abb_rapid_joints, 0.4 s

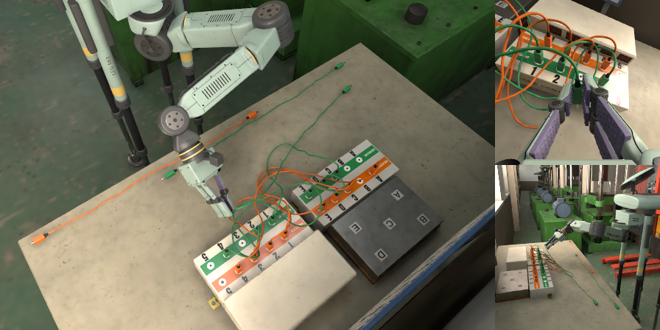R joints -43 108 88 128 -53 -81 65, 762 -136 129, 79 3 -61, 24 -94 25, 13. Torso joints 620. Base. Camera 1114 -344 1009, -41 32 -86, 60 80 1
MoveAbsJ [-43.2,108.5,88.2,128.4,-52.9,-81.1,65.4], vmax, fine, tool0;
g_MoveTo 13.1;
Set_torso [620.0];
Set_base [0.0,0.0,0.0];

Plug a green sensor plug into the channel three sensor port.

MoveAbsJ [-41.6,107.1,96.1,131.3,-32.0,-82.6,67.4], vmax, fine, tool0;
g_MoveTo 0.2;
Set_torso [618.2];
